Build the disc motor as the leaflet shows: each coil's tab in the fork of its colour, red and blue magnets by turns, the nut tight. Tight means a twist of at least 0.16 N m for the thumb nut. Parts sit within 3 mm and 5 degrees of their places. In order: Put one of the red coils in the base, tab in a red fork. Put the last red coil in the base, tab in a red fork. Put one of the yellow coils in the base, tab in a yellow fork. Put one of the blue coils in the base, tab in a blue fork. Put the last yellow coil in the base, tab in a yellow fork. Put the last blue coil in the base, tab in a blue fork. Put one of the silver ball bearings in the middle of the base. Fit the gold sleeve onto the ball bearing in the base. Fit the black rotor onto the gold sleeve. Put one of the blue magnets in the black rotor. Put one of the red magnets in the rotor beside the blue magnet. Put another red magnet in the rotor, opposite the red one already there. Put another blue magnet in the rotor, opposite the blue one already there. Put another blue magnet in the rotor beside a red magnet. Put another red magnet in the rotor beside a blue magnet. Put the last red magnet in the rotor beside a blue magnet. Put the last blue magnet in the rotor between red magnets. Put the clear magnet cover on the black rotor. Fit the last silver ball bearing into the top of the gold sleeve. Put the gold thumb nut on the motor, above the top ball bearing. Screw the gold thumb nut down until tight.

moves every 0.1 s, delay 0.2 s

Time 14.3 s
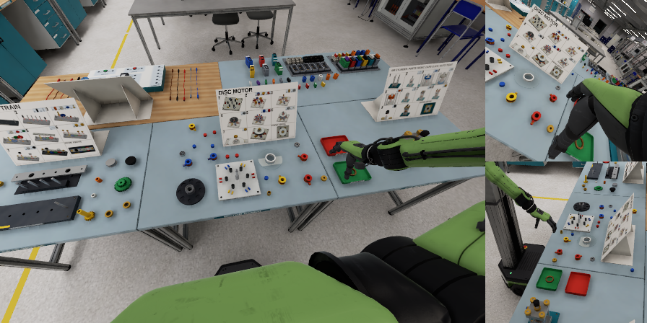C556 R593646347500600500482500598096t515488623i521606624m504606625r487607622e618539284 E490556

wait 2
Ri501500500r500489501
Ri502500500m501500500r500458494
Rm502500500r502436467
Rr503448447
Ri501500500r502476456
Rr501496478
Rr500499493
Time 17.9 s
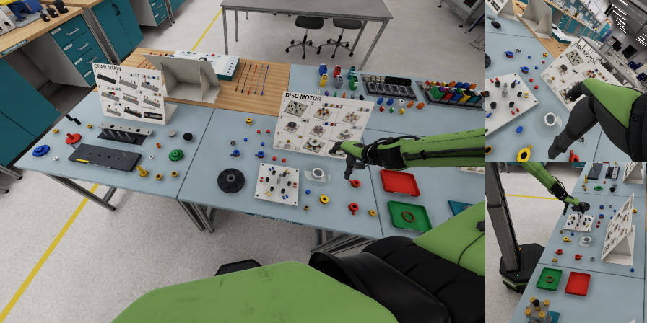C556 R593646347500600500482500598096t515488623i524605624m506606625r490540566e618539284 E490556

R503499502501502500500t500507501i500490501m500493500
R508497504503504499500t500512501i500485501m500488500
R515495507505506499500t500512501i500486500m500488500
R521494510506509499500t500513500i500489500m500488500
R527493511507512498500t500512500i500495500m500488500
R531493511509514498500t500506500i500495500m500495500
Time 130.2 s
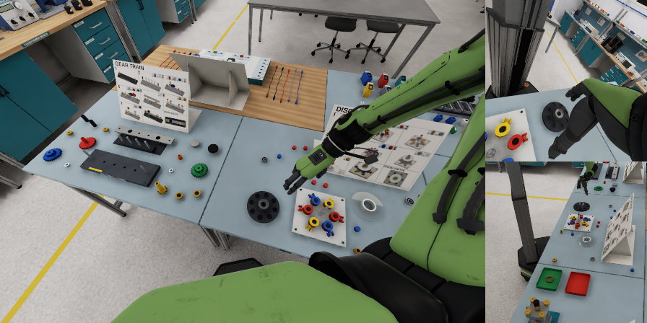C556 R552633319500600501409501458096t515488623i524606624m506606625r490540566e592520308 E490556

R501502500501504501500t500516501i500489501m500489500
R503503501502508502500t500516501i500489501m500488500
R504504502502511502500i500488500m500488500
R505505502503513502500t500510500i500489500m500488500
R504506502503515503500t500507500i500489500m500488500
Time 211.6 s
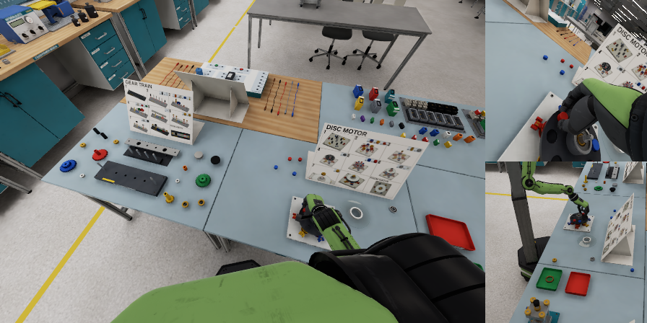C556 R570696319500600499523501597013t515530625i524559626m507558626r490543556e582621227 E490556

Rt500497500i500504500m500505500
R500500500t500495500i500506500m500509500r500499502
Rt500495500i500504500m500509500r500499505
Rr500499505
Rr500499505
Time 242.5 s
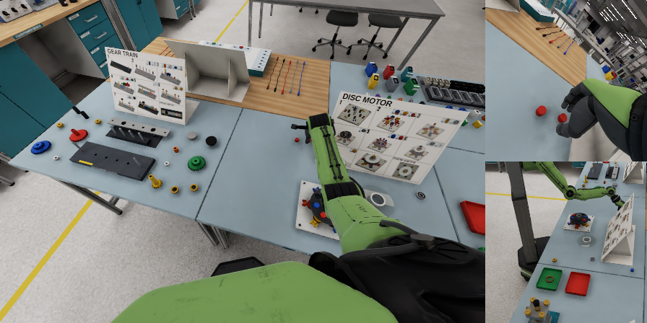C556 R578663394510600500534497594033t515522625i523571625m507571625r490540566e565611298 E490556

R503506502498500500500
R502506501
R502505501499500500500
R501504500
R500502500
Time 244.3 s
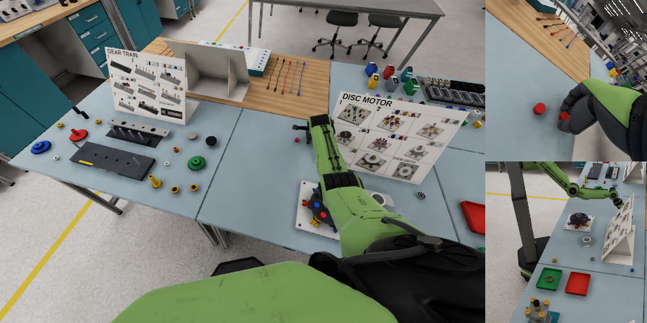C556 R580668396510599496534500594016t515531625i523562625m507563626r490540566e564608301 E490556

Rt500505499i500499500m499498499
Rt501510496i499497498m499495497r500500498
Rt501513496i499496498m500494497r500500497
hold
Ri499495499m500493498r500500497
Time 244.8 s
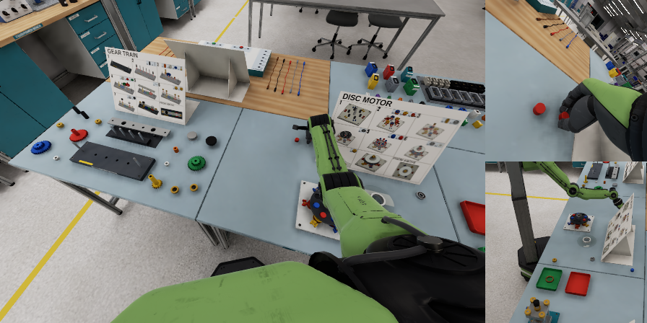C556 R580668395510599496534500594013t515533625i524560625m506562625r490540565e564608301 E490556

R499499500r500500497
R499497499
R497495498t500511497r500500497
R495493496
R492494492501500500500r500501497
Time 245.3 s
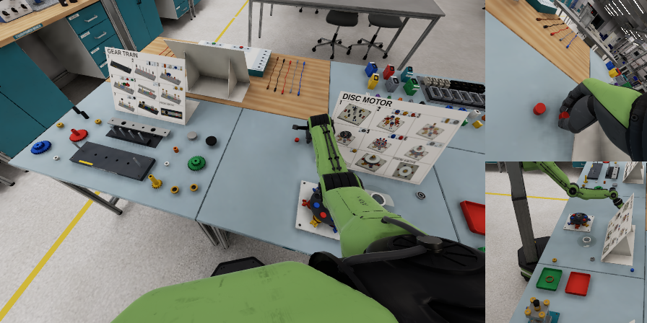C556 R580667395510599496534500594012t515534625i523560626m506562626r490540561e564609300 E490556

R489493488
R486493483501500501500
R484494478501500501500r500501498
R485494474502500501500t500513496i499495498
R486493471502500501500t501514496i499494498m500492497r500501499
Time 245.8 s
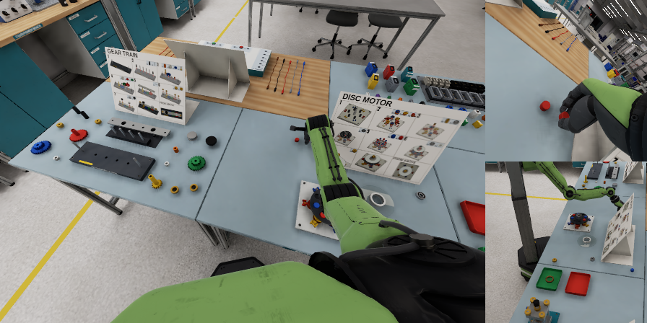C556 R574663389509600498533499594012t515533625i523560626m506562626r490541557e566616291 E490556

R489492469502501501500t501516495i499493498r500501500
R492491469502502501500r500501500
R494490467502502501500
R496489465502502500500t501515495m499491496
R498489463501502500500
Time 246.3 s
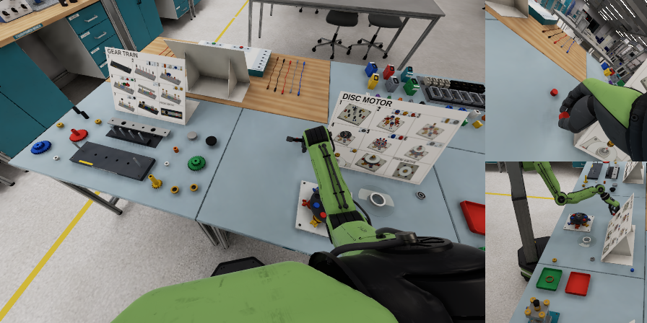C556 R569659373507600503535495594012t515534625i524559626m507562626r490543556e571623274 E490556

R499490462501502500500
R499491462500502500500
R500492461499502499500
R501494460499502499500
R501496461498502499500
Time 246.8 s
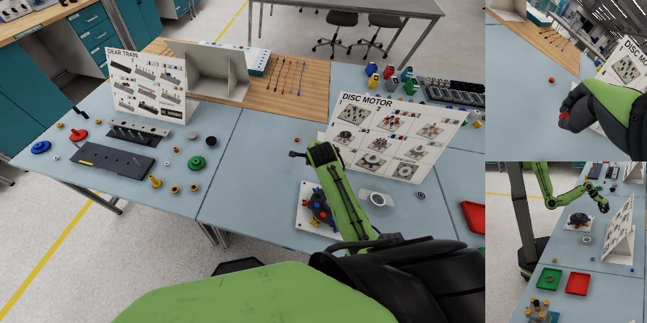C556 R568653352508600505538493592011t515534625i524559626m506562626r490543556e581623257 E490556

R501497464497502499500
R500497467497502499500
R499498471497502500500
R499500476497501500500t500513496i499495498m500493497
R499501481t500511496
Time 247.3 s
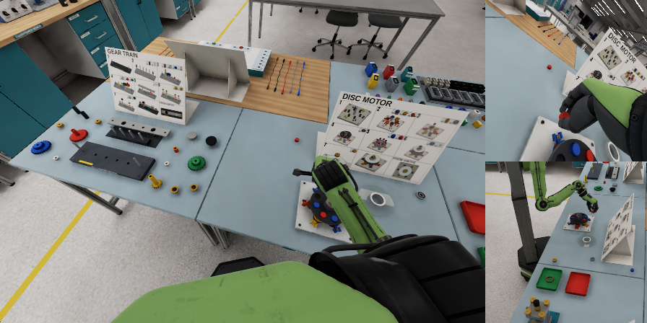C556 R569651332509600501541495591011t515534625i524559626m506562626r490543556e590619243 E490556

R500502484498500500500t500510497m500494498
R500502486497500500500t500511497
R500502487i499496499
R500503489498500500500
R500504491
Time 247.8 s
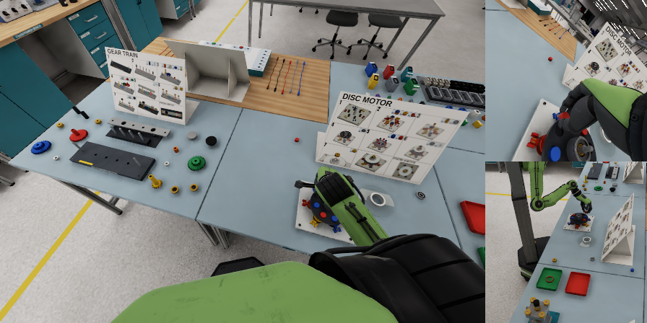C556 R569651322509600497542499591012t515533625i523559625m506562626r490543556e593616238 E490556

R500503494499499500500
R500503497
R499503498
R499502499
hold
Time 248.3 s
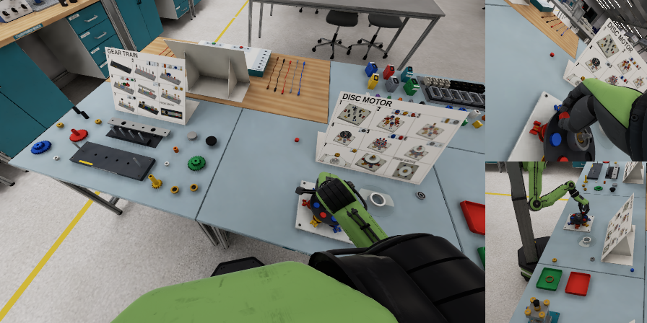C556 R569653319509599495541500591012t515534625i523559626m506562626r490543556e594615235 E490556

hold
R500500500500499500500
R499501499
hold
R499501499500499500500
R500502499
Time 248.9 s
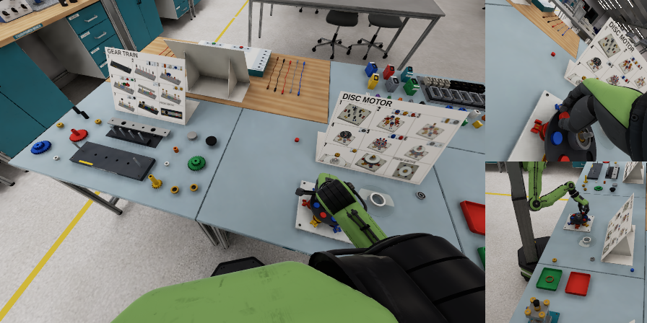C556 R569654318509599495540501592012t515534625i523559626m506562626r490543556e594615234 E490556

R500503500500499500500
R500503500500499500500
R500502499500499500500
hold
R500500500
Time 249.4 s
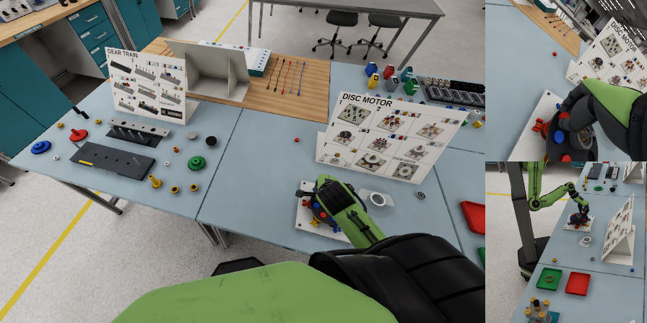C556 R569655318509599495539501592012t515534625i523559626m506562626r490543556e594615234 E490556

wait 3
R500500501
hold
R501500502
hold
R500501500
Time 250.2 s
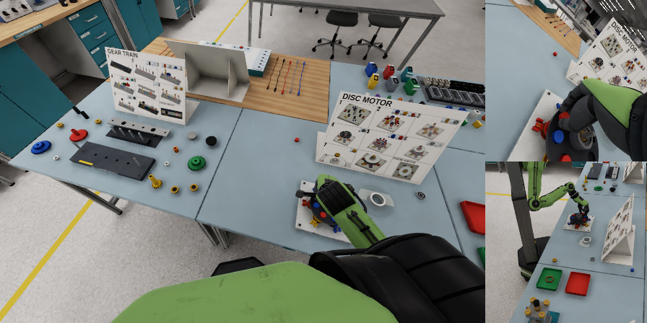C556 R569655318510599495538501592012t515534625i523559625m506562626r490543556e594615234 E490556

hold
hold
hold
Rt500505499i500497499m500496499
Rt501500500i500499500m500499500
Rt500499500i500502500m500502500
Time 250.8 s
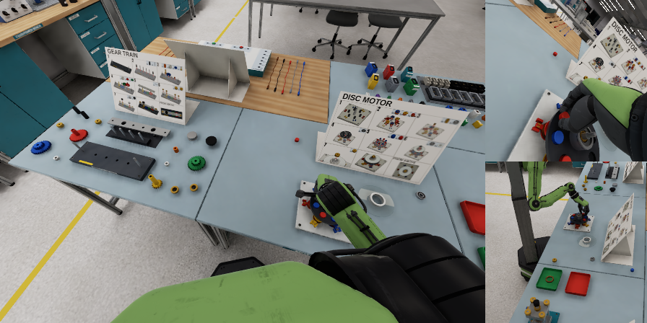C556 R569655318509599496538500592012t515534625i523559625m506562626r490543556e594615234 E490556

Rt500498500i500503500m500503500
Rt500497500i500505500m500504500
Rt500496500m500504500
Rt500496500m500502500
Rm500500499
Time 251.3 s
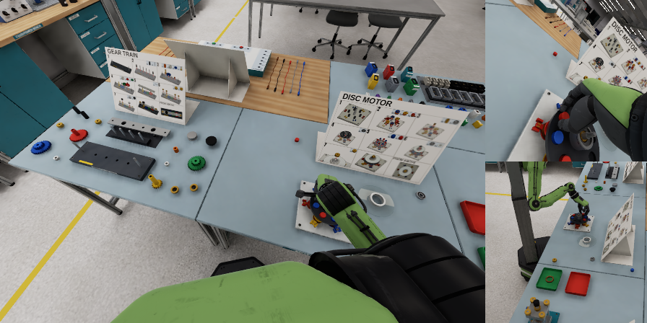C556 R569655318510599495538501592017t515531625i524562625m506565626r490543556e594615234 E490556

Rt500498500m500499500
Rm500499500
Rt500499499
hold
hold
Rt500500501i499501500
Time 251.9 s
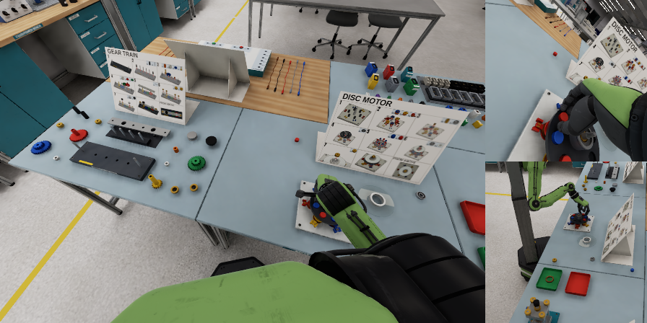C556 R569655318509599496538501592023t515527624i524564626m506566626r490543556e594615234 E490556

Rt500501501
R500498501500501500500
R500494502501502500500
R499491509502503500500
R498491519502504501500i501500500r500498504
R497495530503504502500t500493500i501507500m500507500r500497506
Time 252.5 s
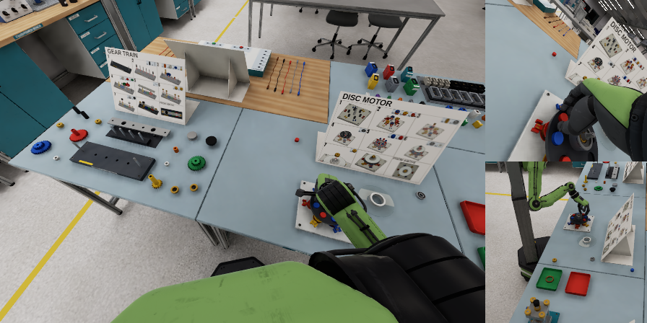C556 R569653319509600496540500592022t515528625i523565626m506566626r490543556e594615236 E490556

R496498538503503503500r500497507
R496501541503503503500r500499506
R497503542503502503500m500502499r500500504
R497504542503501503500m500500499
R497504541503500503500r500500501
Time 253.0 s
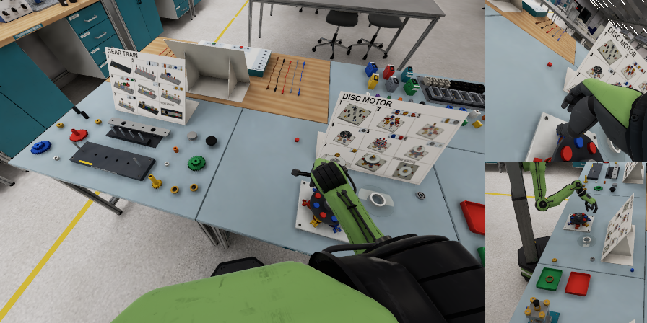C556 R567652338504600501546497589036t515522625i524572626m506573626r490540564e583622251 E490556

R497505541r500500501
R498506543501499501500
R499506544500498501500
R500506543500498500500
R501506541500498500500
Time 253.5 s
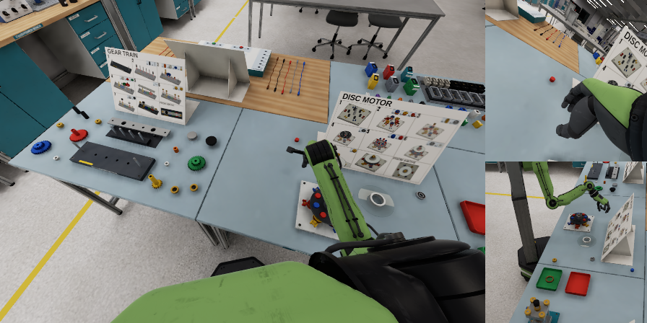C556 R565655359501600503546497589036t515521625i524572626m506572625r490540566e574624265 E490556

R501506538499498500500
R502506535499497500500
R502507532500497500500
R503507528500498500500
R503507524500498500500
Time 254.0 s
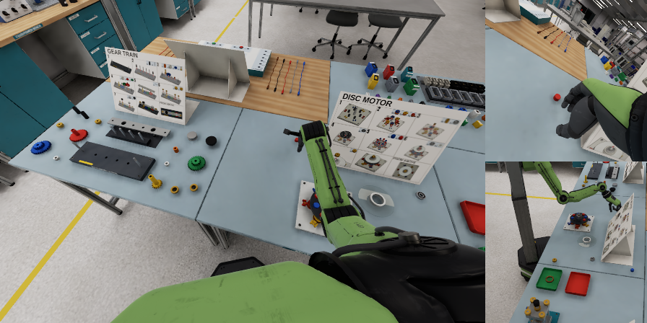C556 R565659382500600501541500591036t515521625i524572626m506572625r490540566e564618287 E490556

R503506520500498500500
R502507517500498500500
R502508513
R502509510500499500500
R502509507500499500500
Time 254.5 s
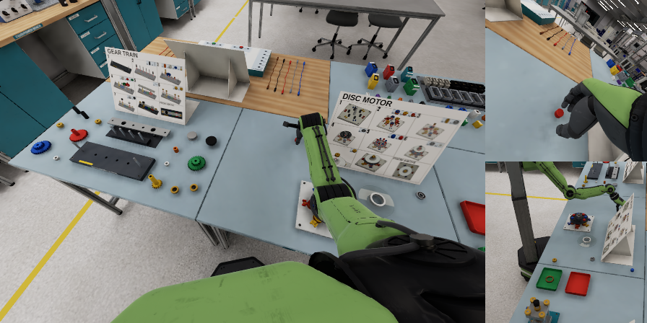C556 R566663394500600500538500593036t515521625i524572626m506572625r490540566e560612297 E490556

R501508504501499500500
R500507502501499500500
R500505501
hold
R500501500
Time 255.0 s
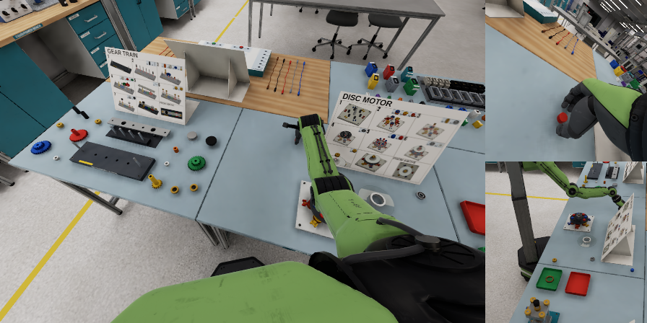C556 R566668397500600500536500593036t515521625i524572626m506572625r490540566e559611300 E490556

hold
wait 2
R500499499
R499499499t500506500i500495500m500496500
Rt500507500i500494500m500495500
R500499500
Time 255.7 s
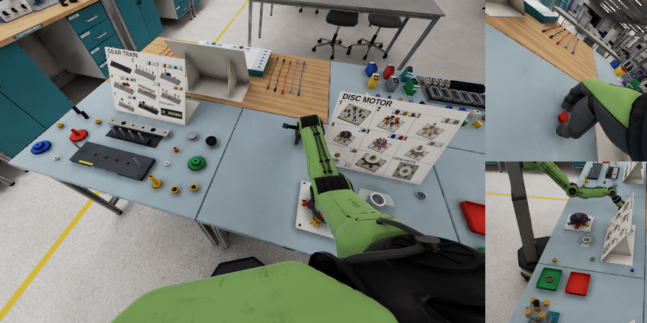C556 R566668397500600500536500593034t515522625i524571626m506572625r490540566e559611300 E490556

R500499500t500506499i500494499m500495500
Rt500506499i500494499m500495500
Rt500505500i500495500
Ri500496500m500495500
Rt500498500i500501500m500495500
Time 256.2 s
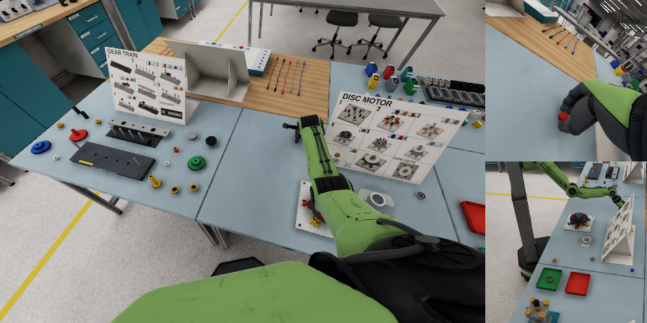C556 R566668397500600500536500593016t515532624i524562625m506564625r490540566e559611300 E490556

Rm500495500
Rt501504499i500499500m500500499
Rt501511498i499496500m500499499r500500498
Rm500500499r500500497
Rt500508498i499496499m500497499
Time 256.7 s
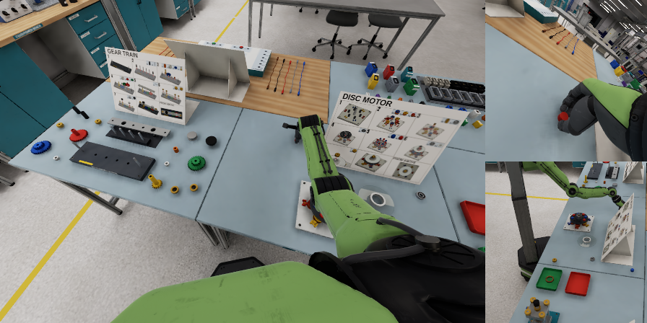C556 R566668397500600500536500593014t515532624i524562626m506561625r490540566e559611300 E490556

Rt501509497i499494498m500495498r500500497
R500497500t501509497r500500497
R500491500t501510497e500491501
R500484500r500500497e500482501
R500478500i499494498e500477501
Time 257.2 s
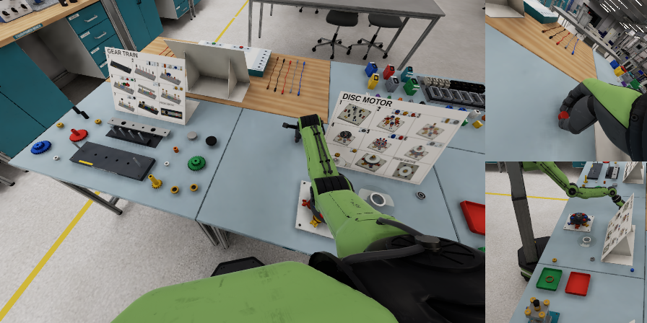C556 R566667396500600500536500593013t515534624i523561626m506561625r490540561e559611299 E490556

R499475499m500495498r500501497e500478500
R500472500t501511497e501478500
R500474500r500501498e501478500
R500477500e500478501
R500479500r500501499e500478501
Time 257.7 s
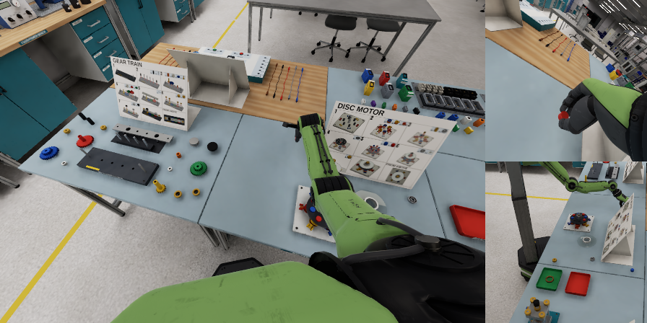C556 R566666397500600500536500593012t515534624i523561625m506561625r490541557e559611300 E490556

R500477500e500478501
R500477500t501512497i499493498r500501499e500478500
R500478500r500501499e500478500
R500478500e500478500
R500478500e500478500
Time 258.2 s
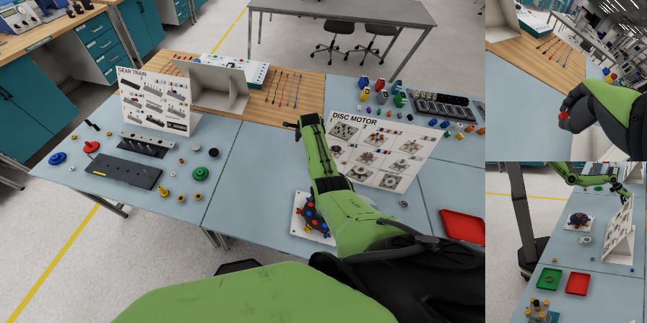C556 R566666397500600500536500593012t514534624i524561625m506561625r490542556e559611300 E490556

R500478500e500478500
R500479499e500478500
R500482500e499478501
R500487500e499481501
Re499490501
